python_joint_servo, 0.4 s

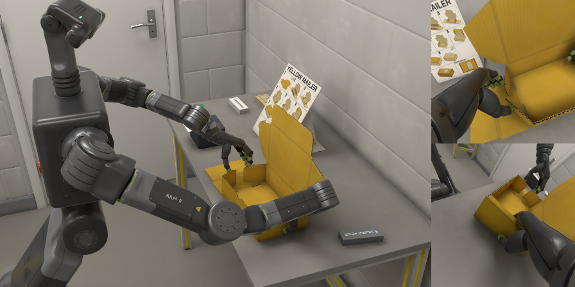R joints 56 19 -44 44 85 -89 -95, 532 -155 818, -1 5 -100, -27 96 6, 3, tips 18 48 119, 21 67 125, 3 64 127, -14 62 124, -30 93 108. L joints 49 48 -68 111 29 -57 82, 486 136 868, 7 -37 -93, -99 -13 -2, 56, tips 15 -14 125, 21 -84 125, 4 -86 125, -13 -90 121, -27 -91 108. Torso joints 327. Base. Camera 20 -1186 1802, 24 82 -51, 95 -30 -3
right.servo_j([0.983, 0.330, -0.767, 0.768, 1.483, -1.551, -1.655])
right.gripper.move(0.003)
right.move_thumb(0.018, 0.048, 0.119)
right.move_index(0.021, 0.067, 0.125)
right.move_middle(0.003, 0.064, 0.127)
right.move_ring(-0.014, 0.062, 0.124)
right.move_little(-0.030, 0.093, 0.108)
left.servo_j([0.851, 0.837, -1.193, 1.936, 0.513, -1.002, 1.437])
left.gripper.move(0.056)
left.move_thumb(0.015, -0.014, 0.125)
left.move_index(0.021, -0.084, 0.125)
left.move_middle(0.004, -0.086, 0.125)
left.move_ring(-0.013, -0.090, 0.121)
left.move_little(-0.027, -0.091, 0.108)
torso.move(0.327)
base.move(0.000, 0.000, 0.000)

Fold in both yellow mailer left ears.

right.servo_j([0.981, 0.321, -0.776, 0.745, 1.471, -1.539, -1.660])
right.gripper.move(0.000)
right.move_thumb(0.017, 0.063, 0.112)
right.move_index(0.021, 0.061, 0.124)
right.move_middle(0.004, 0.059, 0.126)
right.move_ring(-0.013, 0.057, 0.122)
right.move_little(-0.030, 0.095, 0.107)
left.servo_j([0.885, 0.737, -1.213, 1.899, 0.470, -1.105, 1.434])
left.gripper.move(0.077)
left.move_thumb(0.015, 0.000, 0.124)
left.move_index(0.021, -0.093, 0.125)
left.move_middle(0.004, -0.091, 0.125)
left.move_ring(-0.013, -0.091, 0.121)
left.move_little(-0.027, -0.093, 0.108)
